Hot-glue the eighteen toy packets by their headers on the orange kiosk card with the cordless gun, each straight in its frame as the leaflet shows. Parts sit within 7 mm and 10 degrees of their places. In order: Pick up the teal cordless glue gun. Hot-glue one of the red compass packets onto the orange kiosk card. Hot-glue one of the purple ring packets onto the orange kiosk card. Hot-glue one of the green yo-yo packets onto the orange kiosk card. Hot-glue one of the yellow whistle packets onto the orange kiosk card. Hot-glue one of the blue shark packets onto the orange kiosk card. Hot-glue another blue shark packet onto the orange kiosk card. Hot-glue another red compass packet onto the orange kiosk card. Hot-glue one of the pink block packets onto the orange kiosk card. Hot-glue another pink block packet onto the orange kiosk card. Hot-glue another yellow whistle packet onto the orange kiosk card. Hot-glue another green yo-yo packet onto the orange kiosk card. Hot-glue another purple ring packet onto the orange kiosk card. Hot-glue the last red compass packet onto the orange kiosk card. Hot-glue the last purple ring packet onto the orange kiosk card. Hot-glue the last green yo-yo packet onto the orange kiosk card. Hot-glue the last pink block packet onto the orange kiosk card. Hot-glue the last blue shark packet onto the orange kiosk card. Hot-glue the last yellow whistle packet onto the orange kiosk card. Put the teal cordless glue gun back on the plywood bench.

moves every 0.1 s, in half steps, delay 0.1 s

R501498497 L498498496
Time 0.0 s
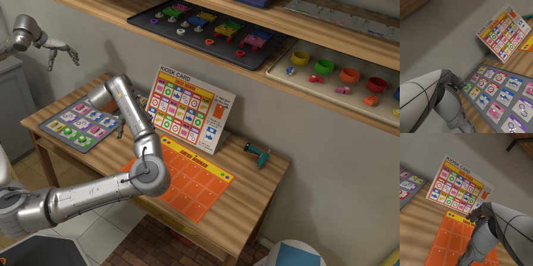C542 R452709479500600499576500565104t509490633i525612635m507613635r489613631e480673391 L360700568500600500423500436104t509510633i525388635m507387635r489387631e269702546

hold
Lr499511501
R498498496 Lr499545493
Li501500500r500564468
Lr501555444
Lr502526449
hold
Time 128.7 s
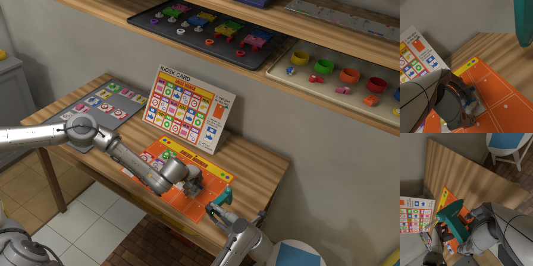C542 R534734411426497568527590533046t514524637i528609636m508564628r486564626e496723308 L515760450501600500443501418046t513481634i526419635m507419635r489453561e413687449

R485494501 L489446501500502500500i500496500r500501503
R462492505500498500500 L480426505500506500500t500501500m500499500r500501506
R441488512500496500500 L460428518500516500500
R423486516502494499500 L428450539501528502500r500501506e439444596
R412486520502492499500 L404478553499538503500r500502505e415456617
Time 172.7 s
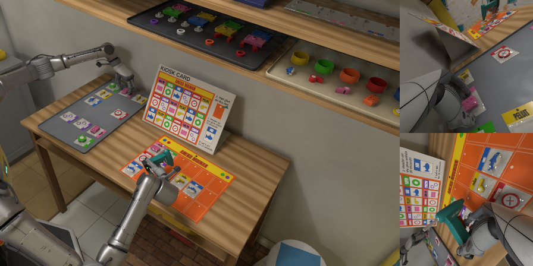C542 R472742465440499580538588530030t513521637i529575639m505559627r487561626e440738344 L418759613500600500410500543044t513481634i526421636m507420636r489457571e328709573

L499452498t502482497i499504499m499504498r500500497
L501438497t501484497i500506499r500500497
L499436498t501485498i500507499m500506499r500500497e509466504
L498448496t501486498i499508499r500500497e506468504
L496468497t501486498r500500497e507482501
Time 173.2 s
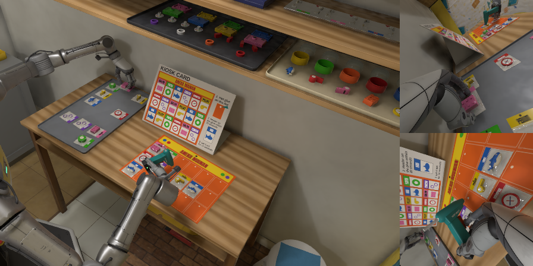C542 R472742465440499580538588530030t513521637i529575639m505559627r487561626e440738344 L419748613500600500410500543042t514478634i526420635m507420635r489457568e328704574

Lt500486497m500507498r500499497
Lt500486497r500499497
Lt500486497r500499497
Rt505527494i501508500 Lt500486497r500499497
Rt507538490i502519500 Lt500486497
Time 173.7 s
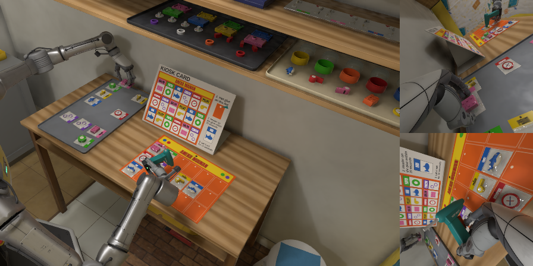C542 R472743465440499580538588530030t513521637i529575639m505559627r487561626e440737344 L419744613500600500410500543042t514478634i525421636m507420635r489455563e328701575

Rt508543488i500521499 Lt500486497r500499499
Ri495521498 Lt500486497r500498499
Rt508543487i495521495 Lt500486498
Rt508543486i499510498 Lt500486498
Rt508544486i503503499 Lt500486498
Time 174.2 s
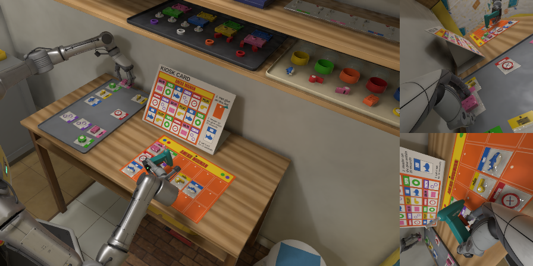C542 R472743465440499580538588530043t514524637i526605637m505562628r486564626e440737344 L419744613500600500410500543042t514478634i525421636m507420635r489453560e328701575

Rt508544485i504500500 Lt500486497
Lt500486497
Lt500486497
Lt500486497
Lt499486497
Lt499486498
R499494498 L497496495t499486498
R497474499 L498496479500496500500t499486498
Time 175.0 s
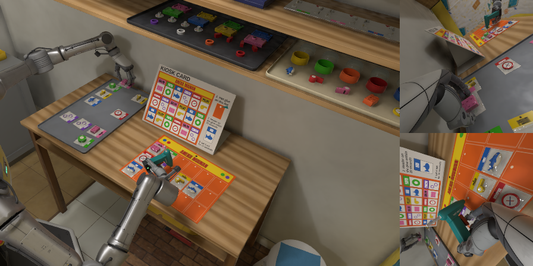C542 R472742465440499580538588530043t514526637i529605637m505563628r486565627e440737344 L419744613500600500410500543042t514479634i525421636m507421635r489453560e328701575

R499452494 L496496457500494500500t499486497i500507498
R508446471 L493496429500490500500t499486497
R519454444 L493496407500486500500t499486497
R528472423 L496496390499482498500t499486498
R535488413 L500496384499482498500t499486497i499507499
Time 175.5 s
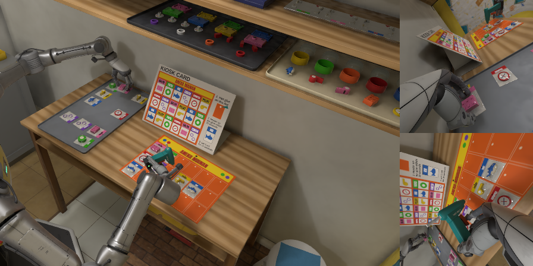C542 R474732458440499580538588530043t514526637i529605637m505563628r486565627e441732340 L418744598500600500406500535042t514479634i526421635m507421635r489453560e316704576

R538496407 L500498379499482498500t499486497
R540498406 L500500379497482499500t499486497
R536496408 L502500380497480499500t499486498
R533498410 L506500383498478501500t499486498
R534498411 L509500384498478501500t499486498
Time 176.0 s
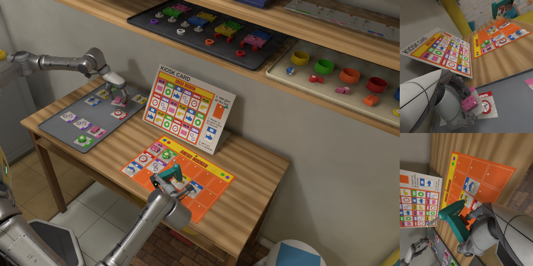C542 R484732435440499580538588530043t514526637i529605637m505563628r486565627e437727329 L418744567500600501402500518042t514479634i526421635m507421635r489453560e306707576

R533500414 L510500383497478499500t499486497
R529498429 L515500383499478498500t499486497
R520498447 L520502385500478500500t499486497
R511498472 L526500386500476500500t499486497
R502498490 L530498386500476500500t499486498
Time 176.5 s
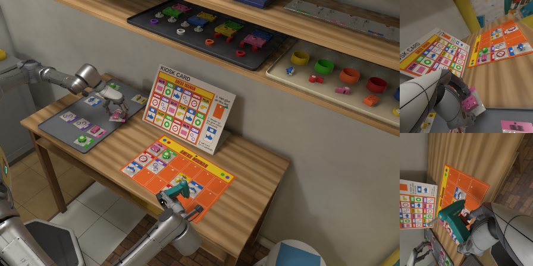C542 R491732417440498580538588530043t514526637i529605637m505563629r486565627e434723323 L422744538500600500400500498042t514479634i526421635m507421635r489453560e315715573

L535496388500474500500t499486498
L541494390500474500500t499486498
L544494393500474500500t499486497e624522444
L546496396500472500500t498486497e622514436
L554498403500470500500t498486497e621510425
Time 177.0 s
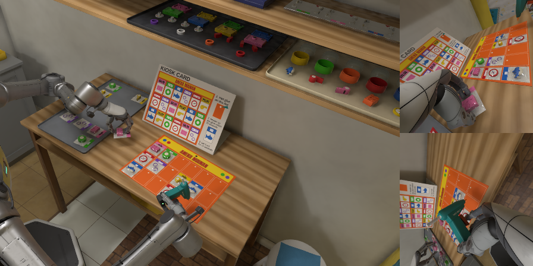C542 R491732416440498580538588530043t514526637i529605637m505563629r486565627e434723322 L432743510500600500403500475042t514479634i526421635m507421635r489453560e343724563

L561500409500470500500t498486497e615508417
L569500411500470500500t498486497e612484419
L576498415499470498500t498486497e607446428
L581496421499468498500t498486497e603416433
L583494429499468498500t498486497e595404430
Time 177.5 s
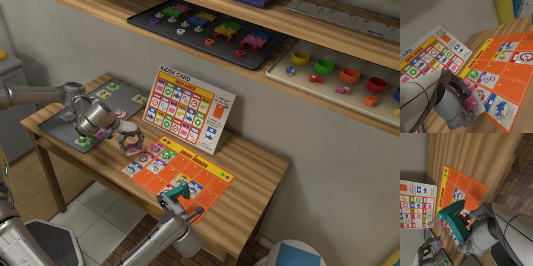C542 R491732416440498580538588530043t514526637i529605637m505563629r486565627e434723322 L449744486500600500414500449042t514479634i526421635m507421635r489453560e372721543

L590494439501468497500t498486497e586418417
L598494446501468497500t498486498e578442398
L605498456499468498500t498486498e570442391
L608502466499470498500t498486498e560430389
L597522480498474496500t498486497e549454392
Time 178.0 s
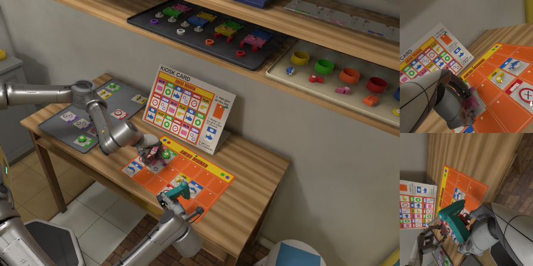C542 R491732416440498580538588530043t514526637i529605637m505563629r486565627e434723322 L474744471499600501432500427042t514479634i526421635m507421635r489453560e394701520

L577542488498478496500t498486497
L543556496t498486497
L515554499500496496500t498486497
R496496502 L499536503t498486497
Lt498486497
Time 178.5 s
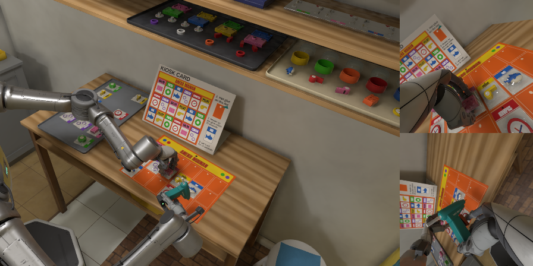C542 R491732416440498580538588530043t514526637i529605637m505563629r486565627e434723322 L488755468500600501442501418042t514479634i526421635m507421635r489453560e400699500

Lt498486497
L498498501t498486497
Lt498486497
Lt498486497
Lt498486497
R496496502 L495498503t498486497
R495496503 L496498504t497486498
L496498504t497486498
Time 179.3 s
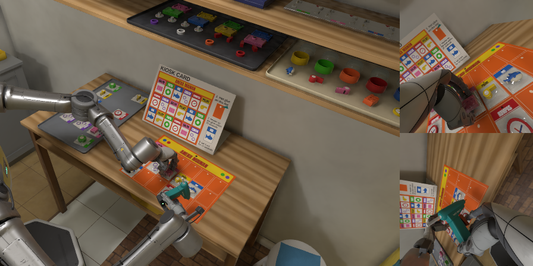C542 R491732416440498580538588530043t514526637i529605637m505563629r486565627e434723322 L488756468501600501442501419042t514479634i526421635m507421635r489453560e400701500

R496496502 Lt497486498
Lt497486497
Lt497486497
L496502502t497486497
L494510505498498501500t497486497
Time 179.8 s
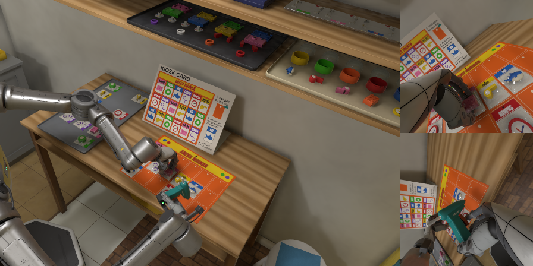C542 R491732417440498580538588530043t514526637i529605637m505563629r486565627e434723322 L488756469501600501442501419042t514479634i526421635m507421635r489453560e400701501

L493516508t497486497
L494516505t497486497
L496512502t497486497
L498506501t497486497m500506499
L498504501t497486497
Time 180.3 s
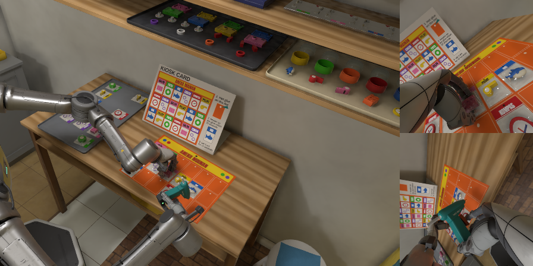C542 R491732417440498580538588530043t514526637i529605637m505563629r486565627e434723322 L488760470500600500443500418042t514479634i526421635m507421635r489453560e399703501

Lt497486497
R498498501 Lt497485497
Lt497486497
Lt497485497
Lt498492499i500504500m500503500
L498504501t500499500i500501500m500501500
Lt500501500i500499500m500499500
L496504500
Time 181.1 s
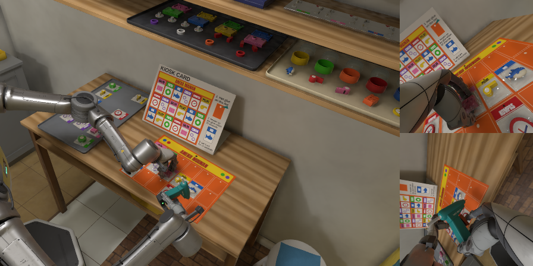C542 R491732417440498580538588530043t514526637i529605637m505563629r486565627e434723323 L488760470500600500443500418043t513480634i526421635m507421635r489453560e399703501

Lt500500499i500498500m500498500
L495500498t500501500i500498500m500498500
L495492498t499504500i500495500m500495500
L495476498i500494500m500494500
R490496507 L493452499t500502500i500496500e505470502
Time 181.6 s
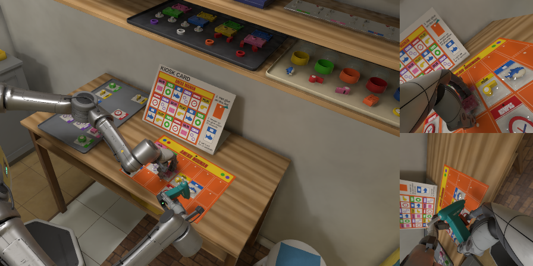C542 R491732417440498580538588530043t514526637i529605637m505563629r486565627e434723323 L488760470500600500443500418050t513483634i526417635m507417635r489453560e399703501

R474498520 L487428500500502500500m500499500r500502505e505458511
R456498538 L466424504500510500500e494464541
R443498551 L428442509500522500500r500501506e477478583
R434498560 L401466521500532500500r500501506
R430498562 L390486535501538502500r500501505
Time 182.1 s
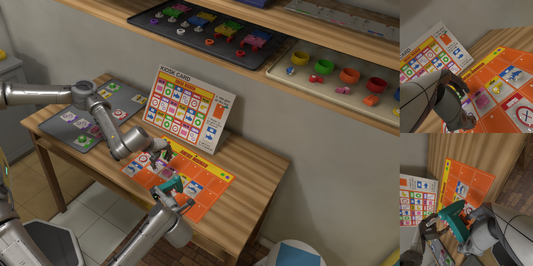C542 R483732425440499580538588530043t514526637i529605637m505563629r486565627e433725322 L478745470501600500435501424053t513484634i526414635m507414635r489455566e398696511

R430498560 L392496548499540503500r500502504
R432496557 L399500558499540503500e426506616
R432496557e498522514 L409500568499540503500e417496611
R431496559e501526520 L416500578500540504500
R429498563e505522522 L424502590500538504500
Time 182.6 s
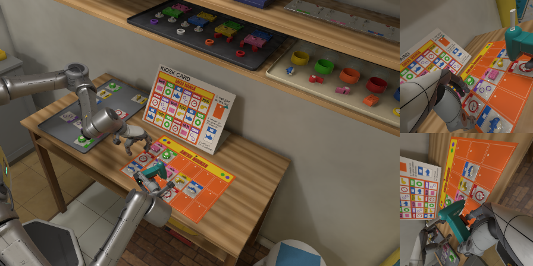C542 R466732440440499580538588530043t514526637i529605637m505563629r486565627e431728322 L454744484502600500413502451053t513484634i526414635m507415635r489457571e381696542

R429498563 L431502600499538503500
R430502560 L440500607498536501500
R432508557 L450500610498534501500
R447516547 L460498612498532501500
R470530529 L469498612500532500500e398466547
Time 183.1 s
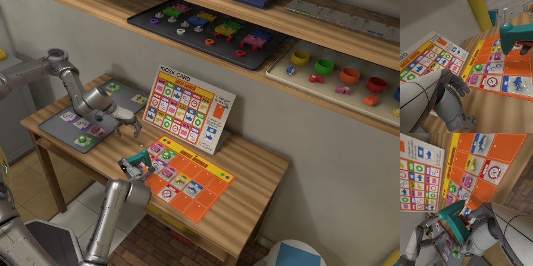C542 R449733456440499580538588530043t514526637i529605637m505563629r486565627e432734328 L439744510501600500402501482053t513484634i526414635m507415635r489457571e352694566

R488532513 L475496611500530500500e406462536
R495520503 L479494614500528500500
L483494616498526501500
L486496619500526500500
L493496620500524500500
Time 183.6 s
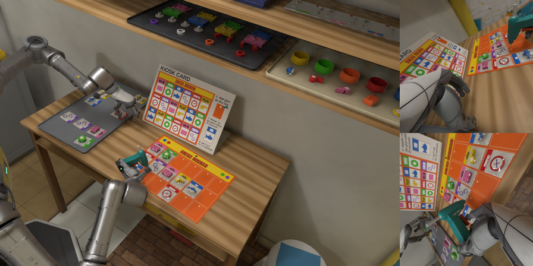C542 R446739459440498580538588530043t514526637i529605637m505563629r486565627e431738330 L435743539500600500400500507053t513484634i526414635m507415635r489457571e328686576

L496496621500524500500
L500496619500522500500
R499498498 L500498616502522499500
L502500615502522499500
L505502616502522499500
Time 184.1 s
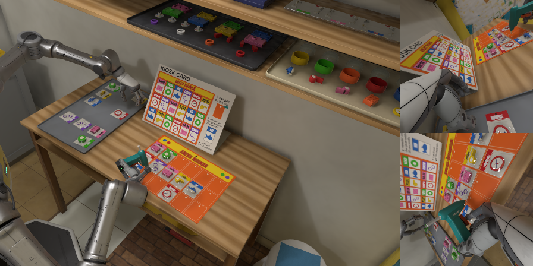C542 R446739459440499580538588530043t514526637i529605637m505563629r486565627e431738330 L435743570500600500404501528053t513484634i526414635m507415635r489457571e323681576

L508502613500520500500
L508504608501518502500e571520485
L507508595503516501500
L506518569503512501500
L503526541503508501500
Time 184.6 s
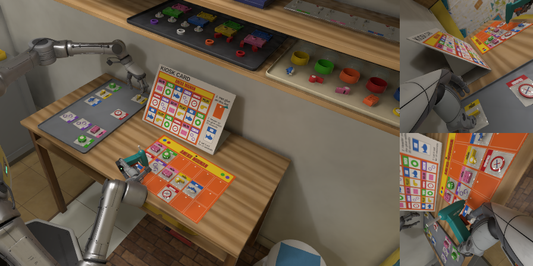C542 R446739459440499580538588530043t514526637i529605637m505563629r486565627e431738330 L438745597501600499410501543053t513484634i526414635m507415635r489457571e336686574

L500516518
hold
hold
hold
hold
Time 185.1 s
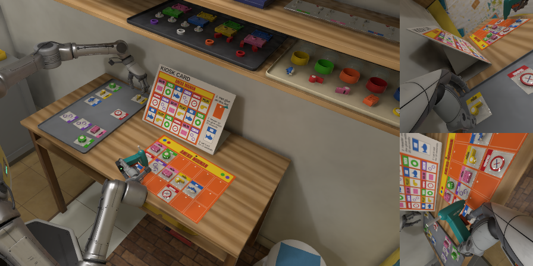C542 R446739459440499580538588530043t514526637i529605637m505563629r486565627e431738330 L438748601500600500411500545053t513484634i526414635m507415635r489457571e342689571

hold
R501500497 L500498496
hold
hold
hold
R496504500 L496524497
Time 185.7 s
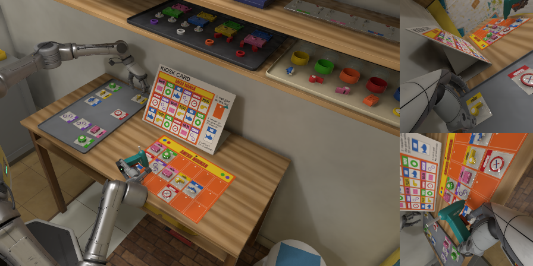C542 R447739459440498580538588530043t514526637i529605637m505563629r486565627e431738330 L438748601500600500411500545053t513484634i526414635m507415635r489457571e342689571

R494512501497498499500 L496550496
R494514501 L496558497499502498500
R496512500 L500544500
R497506499499500498500 L499524498
hold
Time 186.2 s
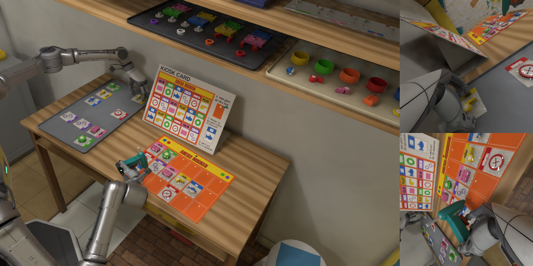C542 R446742459439500579537588529043t514526637i529605637m505563629r486565627e431739330 L438758601501600499411501546053t513484634i526414635m507415635r489457571e343695570

hold
hold
Rt504520496i497509497
Rt506531491i497500500
Rt507537489i498480503
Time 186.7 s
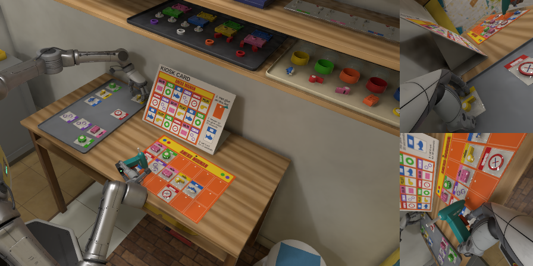C542 R446742459439500579538588529045t514524637i528607636m505562628r486564626e431738330 L438759600501600499411501546053t513484634i526414635m507415635r489457571e343696570

Rt508541488i502479503
Ri502479502
Rt508540489i501479500
Ri500479499
Ri498480498
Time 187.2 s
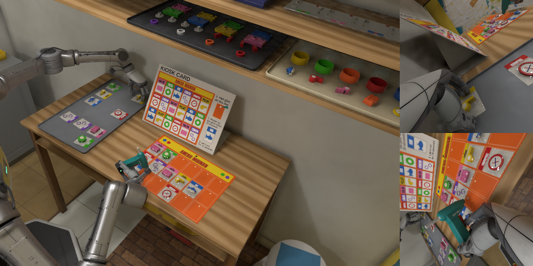C542 R446742459439500579538588529032t514523637i529581640m505561628r486563626e431738330 L438759600501600499411501546053t513484634i526414635m507415635r489457571e343696570

Rt508541489i497480497
hold
hold
Lt501497500i500503500m499503500
L499500498t501493500i500507500m499507500
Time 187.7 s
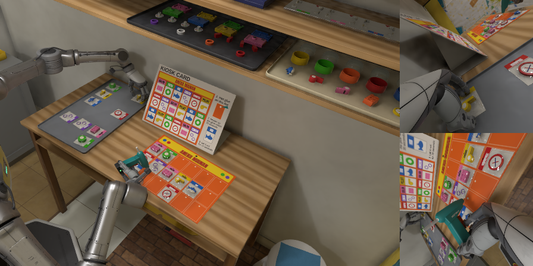C542 R446742459439500579538588529031t513522637i529576640m505560628r487562626e431739330 L438759600501600499411501546053t513484634i526414635m507415635r489457571e343696570

L498498496t502490500i500510500m500509500
L498496496t500497500i500501500m500501500
L496484497t500492499i499501500m500502499r500499498
L499472498t501486497i499503499m500504498r500500497
L499452498t501487498i499506499m500506498r500500497e509474500
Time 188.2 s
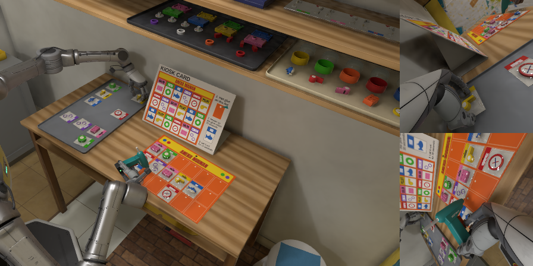C542 R446742459439500579538588529031t513522637i529576640m505560628r487562626e431739330 L438758600501600499411501546043t514478634i526419635m507419635r489456570e343696571

L499440498t501487498i499508499m500508498r500500497e504468500
L496434497t500488498r500500497e501464502
L496446496t500487498r500500497e500476500
L496464497t500487498i500507499r500499497
Lt500487498r500499497
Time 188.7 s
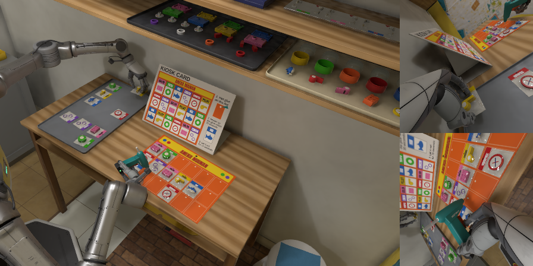C542 R446742459439500579538588529031t513522637i529576640m505560628r487562626e431739330 L438745600501600500411501546042t514478634i525420635m507420635r489457565e341688572

Lt500486498i500506499r500499497
Lt500486498r500499497
Rt505526494i501508500 Lt500486497
Rt506534492i501513500 Lt500486497r500499499
Rt508541489i499521499 Lt500486497r500499499
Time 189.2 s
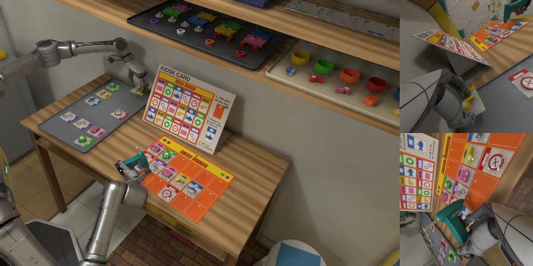C542 R446742459439500579538588529033t513521637i530580640m505560628r486562626e431739330 L438744600501600499411501546042t514478634i526420635m507420635r489455561e341687572

Rt508544487i494521497 Lt500486497
Rt508544486i493519496 Lt500486497
Rt509544486i495517496 Lt500486497
Rt509544485i502510498 Lt500486498m499506499
Rt509544484i505502499 Lt500486498
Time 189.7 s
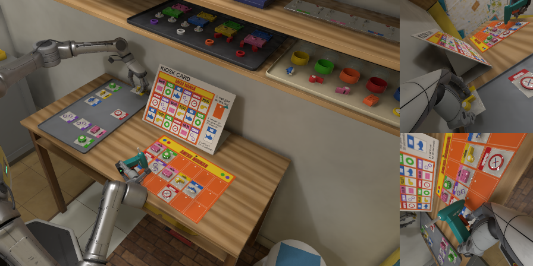C542 R446742459439500579538588529045t514525637i523610636m505563629r486564626e431739330 L438744600501600499411501546042t514478634i526420635m507420635r489454560e341687572

Lt500487498
Lt500487497
Lt500487497
Lt500487497
Lt500487497
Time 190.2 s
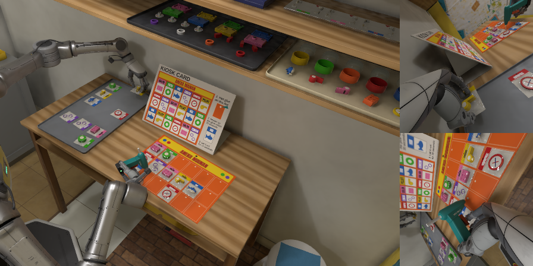C542 R446742459439500579538588529042t514526637i528604637m505564629r486565627e431739330 L438744600501600499411501546042t514478634i526420635m506420635r489454560e341687572

R497494499 L497496495t500487498
R496474497 L493496477500494500500t500487498
R499454494 L488496454500488500500t500487498
R516448474 L480496429500482500500t500486498
R537456452 L478498408500476500500t500486497
R550474435 L476498391500472500500t500487497
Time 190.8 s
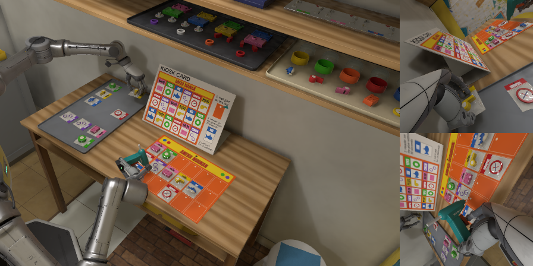C542 R448734456439501579538588529042t514526637i528604637m505564629r486565627e433735329 L436744590500600500407500537042t514478634i526420635m506420635r489454560e332685575

R556490429 L478498381500470500500t500487497
R561498426 L478498377499468498500t500487498
R563498426 L481500378497466499500t500487498
R561498425 L484500380497464499500t500487498
R559498426 L487502381497464499500t500487497
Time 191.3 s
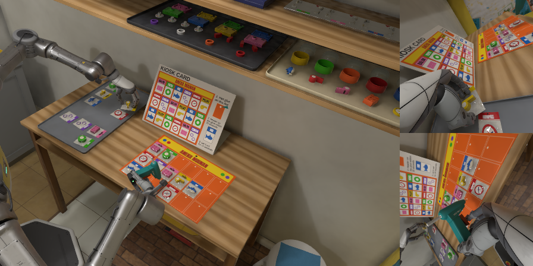C542 R463732437439500579538588529042t514526637i528604637m505564629r486565627e430727320 L430744560500600501400500510042t514478634i526420635m506420635r489454560e319680577

R557500426 L490502382497462499500t500487497e529524499
R555500432e498496496 L490500382497460499500t499487497
R547498443 L492498383500460500500t499487498
R535500458 L494500386500460500500t499487498
R518498478 L497498392500460500500t499487498
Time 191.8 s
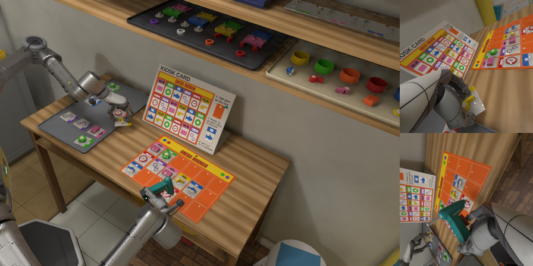C542 R477732420439500579538588529042t514526637i528604637m505564629r486565627e428724316 L428744530501600500403501475042t514478634i526420635m506420635r489454560e327686576

R503498492 L496502394498460501500t499487498e607522464
L501500399499458503500t499487497e619520451
L506498405501458502500t499487497e622518441
R498498501 L511496411501460502500t499487497
L513498415501460502500t499487498e614500424
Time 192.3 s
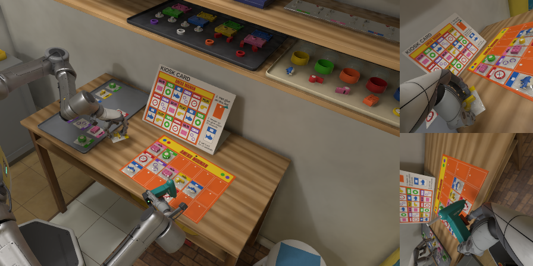C542 R478733418439500579538588529042t514526637i528604637m505564629r486565627e428723316 L428744505502600500418501442042t514478634i526420635m506420635r489454560e353693566

L519496419501460502500t499487498e610464420
L523496421501460502500t499487498e603444415
L531496419501468502500t499487498e594426410
L540496415501478502500t499487497e584416404
L554498412t499487497e576418392
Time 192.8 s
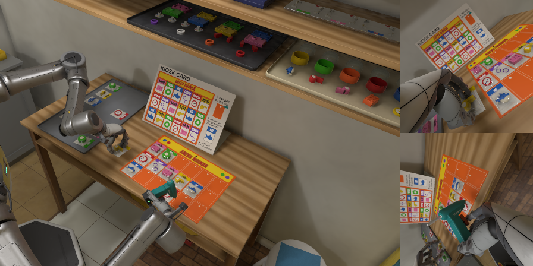C542 R478733418439500579538588529042t514526637i528604637m505564629r486565627e428723316 L434744484501600500441501420042t514478634i526420635m506420635r489454560e379684545

L571494415t499487497e564446396
L588496426t499487498e554486403
L598502442497500499500t499487498e545512412
L593522462t499487498
L576544477t499487498
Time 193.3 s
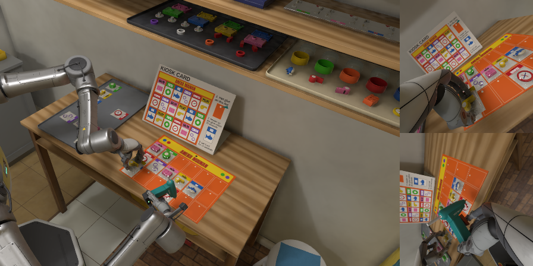C542 R478733418439500579538588529042t514526637i528604637m505564629r486565627e428724316 L455745464499600501443500418042t514478634i526420635m506420635r489454560e395674519

L543558492t499487497m500507498
L513558500t498487497
L499536503t498487497
L495514503t498487498
L496500502t498487498
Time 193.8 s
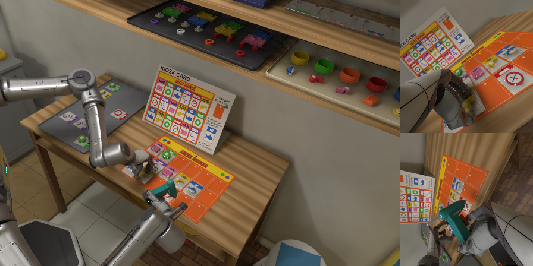C542 R478733418439500579538588529042t514526637i528604637m505564629r486565627e428724316 L464757462500600500443500418042t514478634i526420635m507420635r489454560e398683512

Lt498487498
Lt498486498m500506499
Lt498486497
R496496502 L496498502t498486497
R495496503 L497498504t498487497
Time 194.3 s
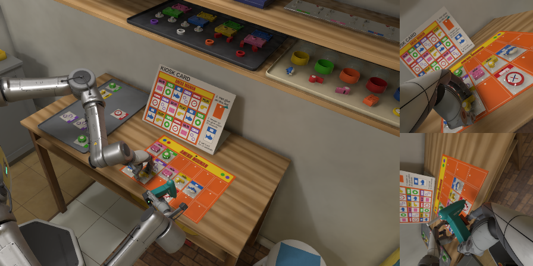C542 R478733418439500579538588529042t514526637i528604637m505564629r486565627e428724316 L463757462500600500443500418042t514478634i526420635m507420635r489454560e398684512

Lt498487497m500507498
R496496502 Lt498487497
Lt498487497
Lt498487497
L494500501t498487498
L487508502t498487498
